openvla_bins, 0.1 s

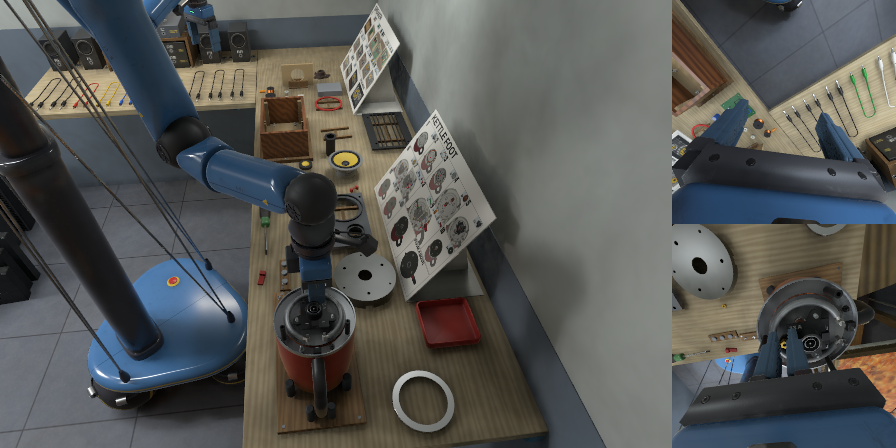R -36 123 760, 0 71 70, 12 70 -71, 13. L -439 -608 1422, 0 71 70, -80 -42 43, 94. Base. Camera 841, 0 -71 -70

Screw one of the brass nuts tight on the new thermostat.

128 124 127 128 98 98 44 128 128 128 128 128 128 255 128 128 128
